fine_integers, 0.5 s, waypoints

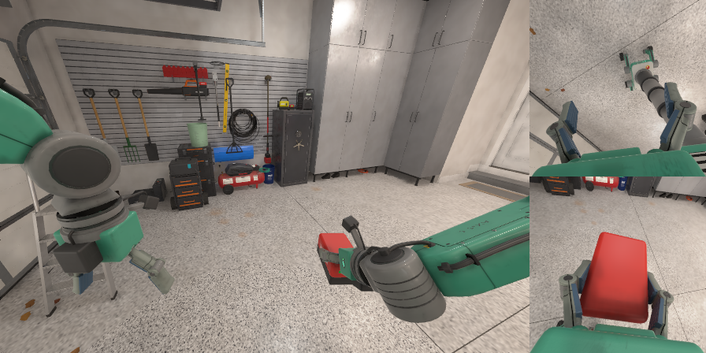R 494 -197 267, 81 1 -59, 1 -100 0, 77. L 337 228 352, 0 0 -100, 0 -100 0, 116. Base. Head 0 22. Camera 137 1 632, 93 0 -38, 0 -100 0
49361,-19716,26667,-27950,-145,-14257,7722,33686,22813,35157,31415,1,-34,11600,0,0,0,-2,3837

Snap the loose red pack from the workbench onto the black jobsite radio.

49295,-19821,26801,-27925,-139,-14295,6756,33650,22699,35189,31419,9,-18,11599,15364,-5862,-85,-40,3740
